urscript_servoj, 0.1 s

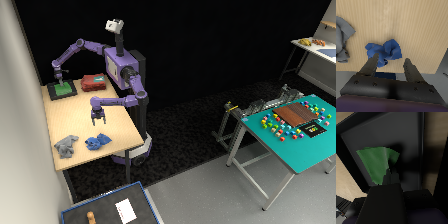R joints 98 61 36 64 -16 -66 -1, 500 -487 839, 5 37 -93, -11 -92 -38, 4. L joints 98 83 73 121 56 98 -97, 411 353 965, 0 0 -100, -97 25 0, 70. Torso joints 809. Base. Camera 761 1651 2219, -47 -60 -65, -83 56 8
servoj([1.7163, 1.0734, 0.6369, 1.1125, -0.2842, -1.1489, -0.0184]) # right
rq_move(244) # right
servoj([1.7048, 1.4557, 1.2673, 2.1076, 0.9800, 1.7045, -1.6925]) # left
rq_move(65) # left
set_torso([0.809])
set_base([0.000, 0.000, 0.0000])

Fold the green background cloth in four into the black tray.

servoj([1.7145, 1.0728, 0.6377, 1.1105, -0.2826, -1.1496, -0.0197]) # right
rq_move(203) # right
